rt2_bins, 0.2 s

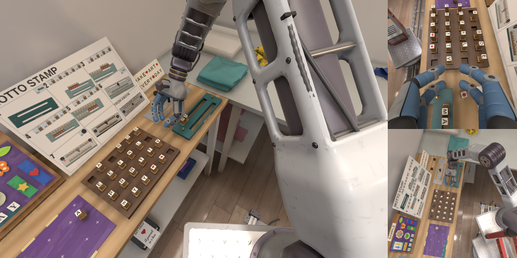R 702 314 80, -50 30 -81, 52 86 -1, 26, tips 18 -21 147, 18 21 147, -18 21 147, -18 -21 147. Base. Head 2 52. Camera 278 193 578, 61 2 -79, 4 -100 0

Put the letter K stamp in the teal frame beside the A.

0 103 152 127 128 127 130 203 128 128 128 128 128 128 128 128 128 128 128 128 128 128 128 128 128
